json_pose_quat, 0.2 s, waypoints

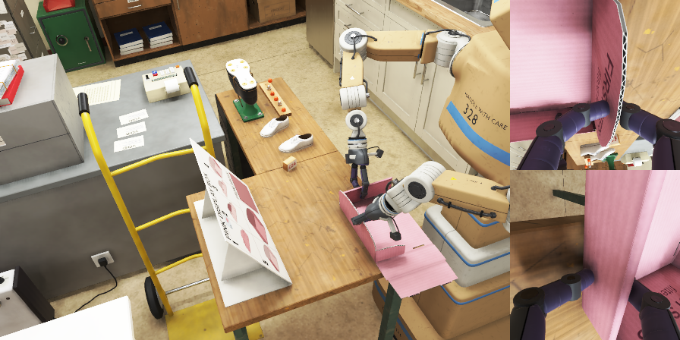R 402 -121 27, 18 55 -82, 0 83 56, 4, tips 0 -8 142, 0 12 146. L 470 25 89, 10 -51 -86, 99 4 10, 0, tips 0 21 144, 0 8 139. Base. Camera 930 716 1026, -17 -73 -67, -94 31 -10
{"right": {"position": [0.402, -0.121, 0.027], "rotation": [0.085, 0.028, 0.953, 0.290], "gripper": 0.004, "thumb": [0.000, -0.008, 0.142], "index": [0.000, 0.012, 0.146]}, "left": {"position": [0.470, 0.025, 0.089], "rotation": [0.222, 0.677, 0.685, -0.150], "gripper": 0.000, "thumb": [0.000, 0.021, 0.144], "index": [0.000, 0.008, 0.139]}, "base": [0.000, 0.000, 0.000]}

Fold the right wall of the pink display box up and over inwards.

{"right": {"position": [0.403, -0.119, 0.025], "rotation": [0.087, 0.023, 0.969, 0.230], "gripper": 0.001, "thumb": [0.000, 0.009, 0.133], "index": [0.000, -0.025, 0.121]}, "left": {"position": [0.469, 0.026, 0.081], "rotation": [0.216, 0.677, 0.687, -0.151], "thumb": [0.000, -0.003, 0.134], "index": [0.000, 0.031, 0.122]}}
